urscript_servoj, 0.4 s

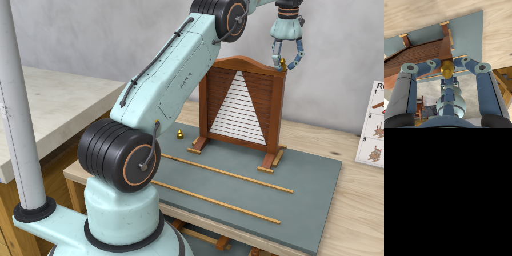R joints 13 47 38 1 89 121, 634 -149 381, 0 0 -100, -70 -71 0, 31, tips 0 -25 146, 22 9 146, -18 13 146. Torso joints 302. Base. Camera -459 -393 787, 77 40 -50, 45 -89 -3
servoj([0.2350, 0.8195, 0.6590, 0.0255, 1.5619, 2.1160])
rq_move(200)
set_thumb([0.000, -0.025, 0.146])
set_index([0.022, 0.009, 0.146])
set_middle([-0.018, 0.013, 0.146])
set_torso([0.302])
set_base([0.000, 0.000, 0.0000])

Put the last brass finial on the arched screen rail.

servoj([0.2355, 0.7919, 0.6999, 0.0268, 1.5313, 2.1149])
rq_move(180)
set_thumb([0.000, -0.028, 0.146])
set_index([0.025, 0.014, 0.146])
set_middle([-0.025, 0.014, 0.146])
set_base([0.000, 0.000, 0.0002])
